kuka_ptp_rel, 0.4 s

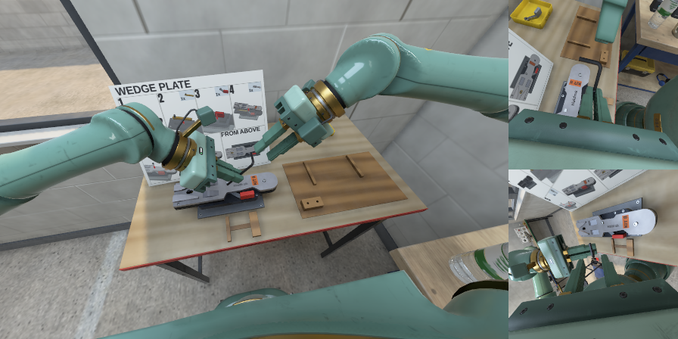R joints 104 57 -88 126 -81 61 -134, 391 -81 226, -1 71 -71, 1 -71 -71, 30. L joints 79 38 -73 125 104 -68 13, 383 -13 164, 1 -71 -71, -100 -2 0, 4. Torso joints 312. Base. Head -10 52. Camera 151 -13 480, 61 -11 -79, -17 -98 0

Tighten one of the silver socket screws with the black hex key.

R: PTP_REL {A1 -0.33, A2 -3.86, A3 -3.83, A4 0.14, A5 -2.92, A6 -5.47, A7 4.69}
R: GRIP(23.7)
L: PTP_REL {A1 0.21, A2 0.02, A3 0.06, A4 0.11, A5 0.13, A6 -0.08, A7 0.17}
L: GRIP(0.0)
SET_torso({t1 -1.1})
